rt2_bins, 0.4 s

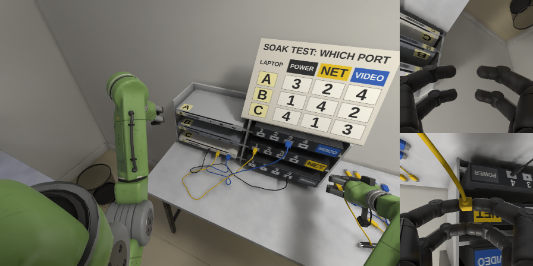R 632 -264 957, 74 24 -63, -31 95 0, 10, tips 18 -13 130, 18 13 130, -18 5 130, -18 -6 129. L 503 436 1099, 50 35 -79, -58 82 0, 25, tips 19 20 130, 18 -21 130, -18 -20 130, -18 20 131. Base. Head 25 41. Camera 109 35 1498, 68 32 -66, 42 -91 0

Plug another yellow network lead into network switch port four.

0 109 182 147 127 131 104 255 128 128 128 128 128 128 128 128 128 128 128 128 128 128 128 128 128 128 204 128 128 128 128 128 128 128 128 128 128 128 128 128 128 128 128 128
